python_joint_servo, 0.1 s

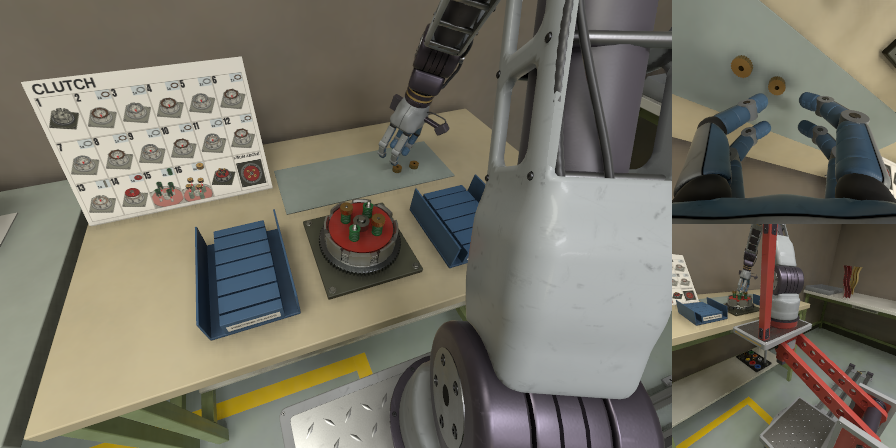R joints 23 34 103 16 38 -158, 839 -185 924, 17 12 -98, -55 84 1, 34, tips 18 -25 146, 18 25 147, -18 25 146, -18 -25 146. Torso joints 406. Base. Head -19 49. Camera 287 165 1374, 62 -21 -76, -32 -95 0
arm.servo_j([0.395, 0.589, 1.796, 0.283, 0.664, -2.758])
arm.gripper.move(0.034)
arm.move_thumb(0.018, -0.025, 0.146)
arm.move_index(0.018, 0.025, 0.147)
arm.move_middle(-0.018, 0.025, 0.146)
arm.move_ring(-0.018, -0.025, 0.146)
torso.move(0.406)
base.move(0.000, 0.000, 0.000)
head.move(-0.331, 0.857)

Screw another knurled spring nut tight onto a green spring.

arm.servo_j([0.403, 0.609, 1.778, 0.307, 0.653, -2.804])
arm.gripper.move(0.033)
